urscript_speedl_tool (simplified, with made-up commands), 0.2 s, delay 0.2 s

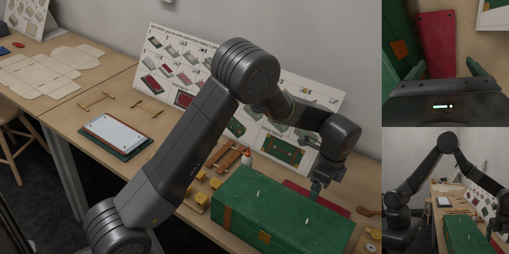R 378 768 635, -1 100 0, 63 0 78, 104. Base. Camera 834, 0 64 77, 100 0 0

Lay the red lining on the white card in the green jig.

speedl(in_tool([0.000, 0.000, 0.000, 0.00, 0.00, 0.00]), a=5)
rq_move(14)
set_base([0.000, 0.000, 0.00])
